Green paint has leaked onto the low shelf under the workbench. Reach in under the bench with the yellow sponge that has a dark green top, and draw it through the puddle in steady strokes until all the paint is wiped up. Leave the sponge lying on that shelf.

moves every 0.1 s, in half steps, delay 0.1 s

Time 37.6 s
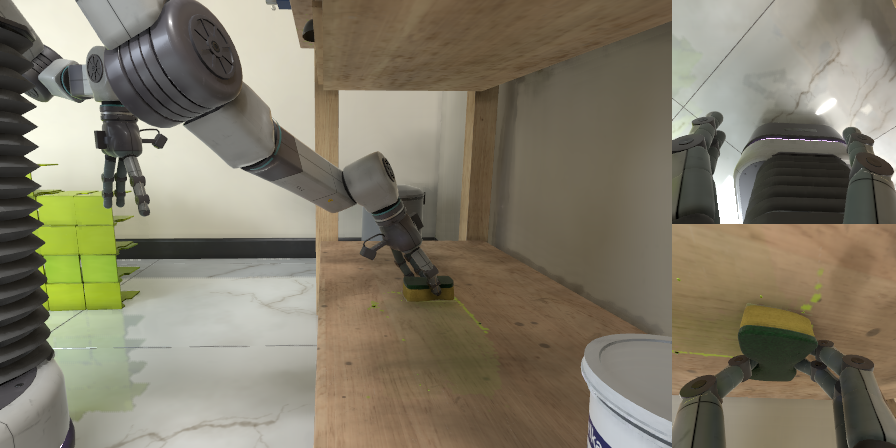C510 R544562438548586516468501595039t500465646i512523647m488518647e460478358 L403524436499600500575501434126t500575645i512426647m488426647e328455491

hold
Rt500506499m500498500
Rt500506499i500497499m500498500
Rt500508499i500495499m500497499
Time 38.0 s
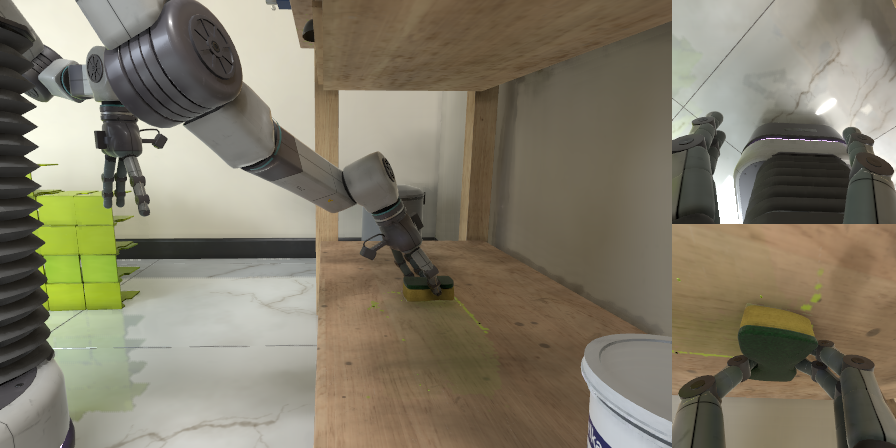C510 R544562438548586516468501595041t500464646i512524647m488519647e460478358 L403524436499600500575501434126t500575645i512426647m488426647e328455491

Rt500510499i500494499m500495499
Rt500511498i500492498m500494498
Rt500511498
Rt500510499i500494499m500496499
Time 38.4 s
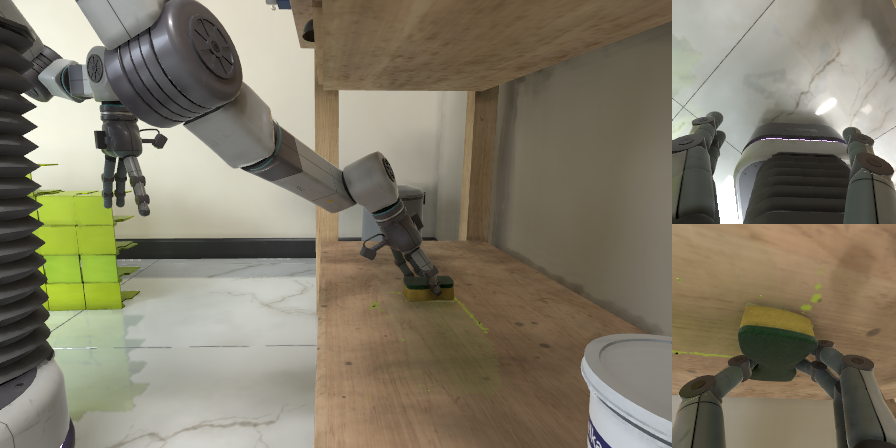C510 R544562438548586516468501595039t500465646i512523647m488518646e460478358 L403524436499600500575501434126t500575645i512426647m488426647e328455491

Rt500508499i500495499
Rt500507499i500496499m500498500
Rt500506499i500496499
hold
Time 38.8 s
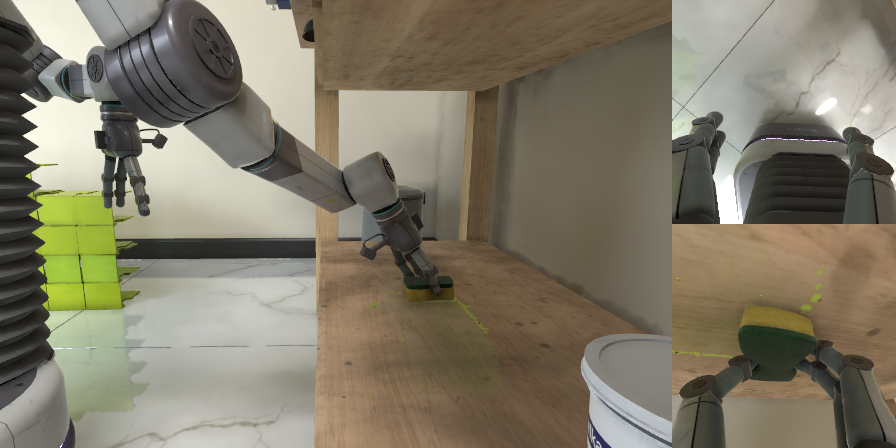C510 R544562438548586516468501595039t500465646i512523647m488519647e460478358 L403524436499600500575501434126t500575645i512426647m488426647e328455491

Rt500506499i500496499m500498499
hold
hold
Rt500508499i500495499m500496499
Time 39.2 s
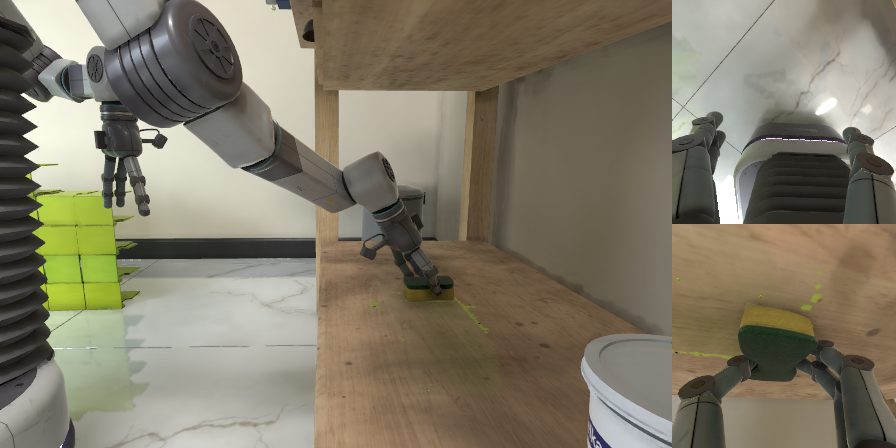C510 R544562438548586516468501595040t500464646i512524647m488519646e460478358 L403524436499600500575501434126t500575645i512426647m488426647e328455491

Rt500511498i500493498m500494499
Rt500512498i500492498
hold
Rt500510499i500493499
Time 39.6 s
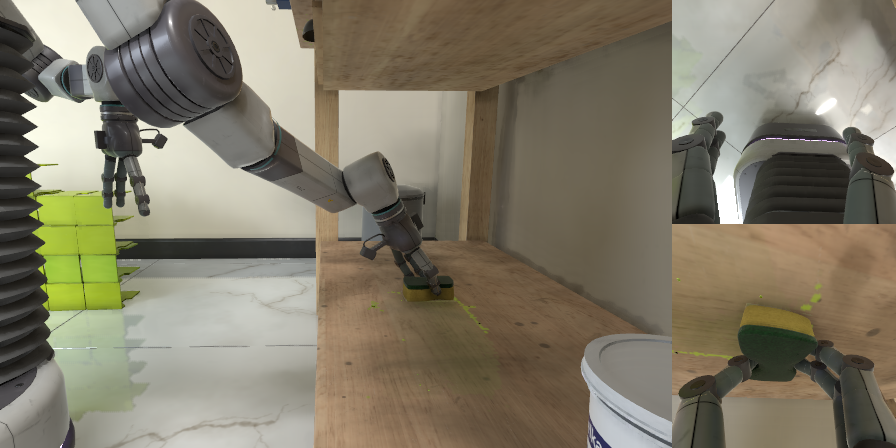C510 R544562439548586516468501595037t500466645i512522647m488518646e460478358 L403524436499600500575501434126t500575645i512426647m488426647e328455491

Rt500508499i500495499m500497499
Rt500507499i500496499m500498499
Rt500506499i500497499
Rt500505499m500499500
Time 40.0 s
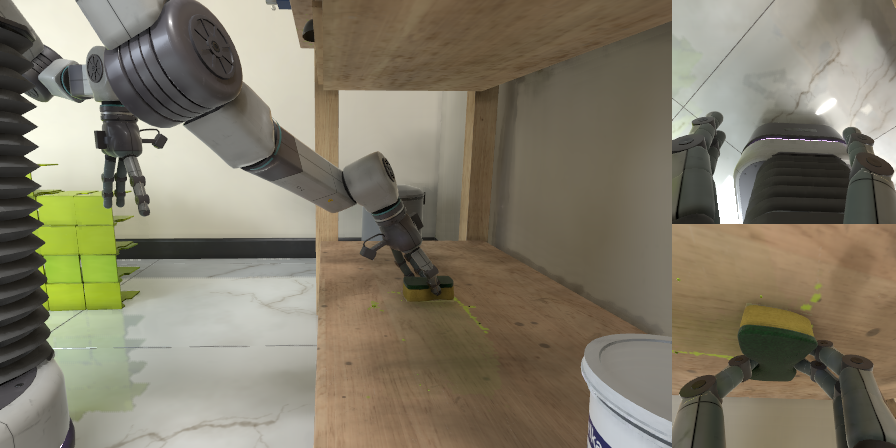C510 R544562439548586516468501595038t500465646i512523647m488518646e460478358 L403524436499600500575501434126t500575645i512426647m488426647e328455491

hold
hold
Rt500508499i500495499m500496499
Rt500511499i500493499m500495499
